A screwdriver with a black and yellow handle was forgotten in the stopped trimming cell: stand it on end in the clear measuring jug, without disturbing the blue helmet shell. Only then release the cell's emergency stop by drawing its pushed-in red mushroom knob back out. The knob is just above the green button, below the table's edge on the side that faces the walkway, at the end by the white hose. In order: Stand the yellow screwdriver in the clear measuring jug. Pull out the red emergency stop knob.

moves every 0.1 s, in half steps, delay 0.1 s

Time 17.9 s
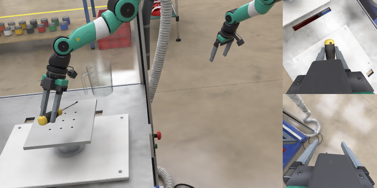C529 R574691663478592533583500556080e616598602 L402659499468587463412487546033e474584546

L461466531481506516500
L461464538479506517500
L461466548479508517500
L461466556477510518500
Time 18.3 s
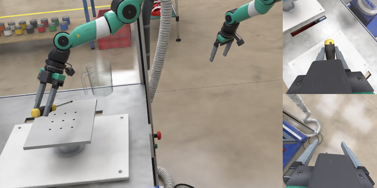C529 R574691663478592533583500556080e616598603 L397654503460580456415485550033e476587551

L462466564477512518500
L463466570476514520500
L465464581478516521500
L468462590477518523500
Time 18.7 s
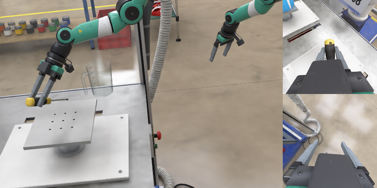C529 R574691663478592533583500556080e616598603 L391649512450570449419484556033e479590557

L474460599478520524500
L479458610477522526500
L487456620479524527500
L491454631479526527500
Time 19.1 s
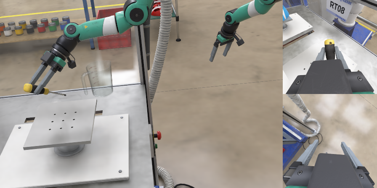C529 R574691663478592533583500556080e616598603 L387644525439559447426482564033e484594564

L497456637482528526500
L500458642483530527500
L506462644483534527500
L513462646485536528500
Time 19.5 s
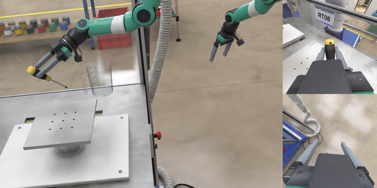C529 R574691663478592533583500556080e616598603 L386636547424543451440480577033e492597570

L517462646486538527500
L521464647487538525500
L526468648487540525500
L530472648490540525500
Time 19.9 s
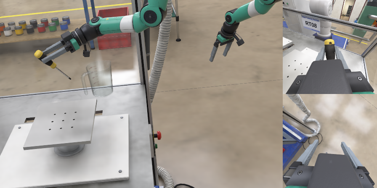C529 R574691663478592533583500556080e616598603 L388631566412529462456479587033e500599573

L537476646491542523500
L542478642492542521500
L550480638492540519500
L554484631493540517500
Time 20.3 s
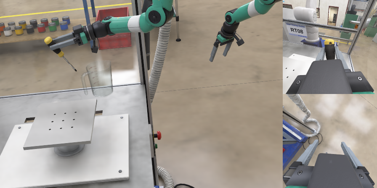C529 R574691663478592533583500556080e616598603 L393627591403515483480480596033e505600574

L557486623493538517500
L556488615494538515500
L555490607494536513500
L554492601494534513500
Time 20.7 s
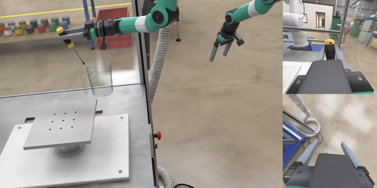C529 R574691663478592533583500556080e616598603 L401624608400507500499482598033e509601574

L551494594495530511500
L551500587495528511500
L550502579494526508500
L547502572494524508500
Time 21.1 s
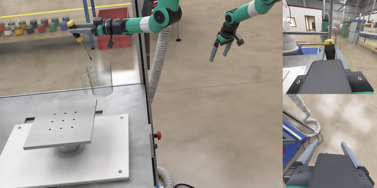C529 R574691663478592533583500556080e616598603 L410623625402500518518486597033e511601574

L543504564495522507500
L539504556495520507500
L527502538
hold
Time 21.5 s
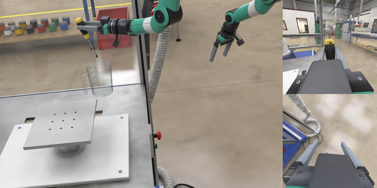C529 R574691663478592533583500556080e616598603 L417624635405497530530489595033e512601575

L506500509500504500500
hold
hold
L500500500
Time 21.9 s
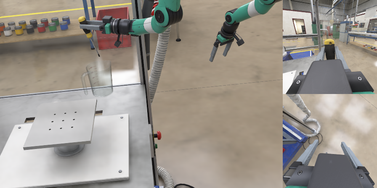C529 R574691663478592533583500556080e616598602 L419624638406496533534490594033e512601575

hold
R500508500e500508500 L500506500e501508498
R500520500e500520500 L500518500e500520500
R500536500e500536500 L500536500e500536500
R500550500e499548502 L500552500e499548502
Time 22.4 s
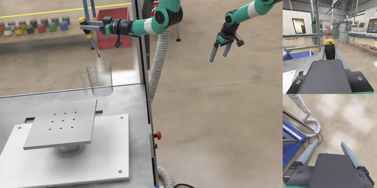C529 R574692663478592532583500556080e616599603 L419625638406496534534490594033e512602575

R500566500e497558505 L500566500e497554505
R500570500e495560507 L500570500e497558505
R500568500e497560505 L500566500e498558503
R500562500e499560502 L500562500e499558502
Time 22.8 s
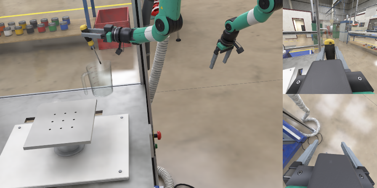C529 R574703663478592532583500556080e615607603 L419635638406496534534490594033e512610575

R500560500e500558500 L500560500e500558500
R500556500e501558498 L500556500e501560498
R500558500e500560500 L500558500e500560500
R500558500e501560498 L500558500e500560500
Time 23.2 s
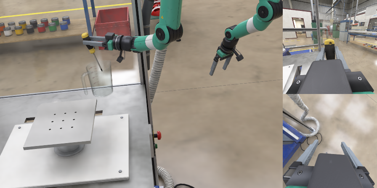C529 R574712663478592533583500556080e615616603 L419644638406496534534490594033e512618575

R500560500e500560500 L500560500e500560500
R500560500e500560500 L500558500e500560500
R500558500e500560500 L500558500e500560500
R500558500e501558498 L500558500e500560500
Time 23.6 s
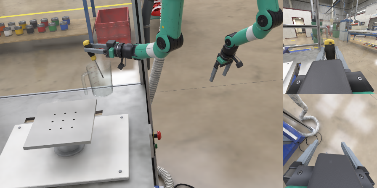C529 R574719663478592533583500556080e615625603 L419652638406496534534490594033e512627575

R500552500e503558495 L500552500e502560497
R500540500e505552493 L500540500e503554495
hold
hold
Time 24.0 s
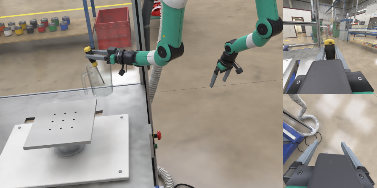C529 R574728663478592533583500556080e615634603 L419661638406496534534490594033e512636575

L500504500
hold
hold
hold
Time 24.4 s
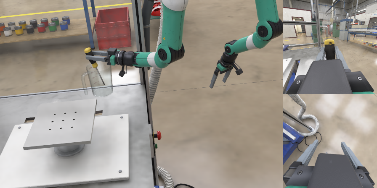C529 R574729663478592532583500556080e616636602 L419661638406496534534490594033e513639575

L498508499
L500514497
L500522497
L498528499
L497530500
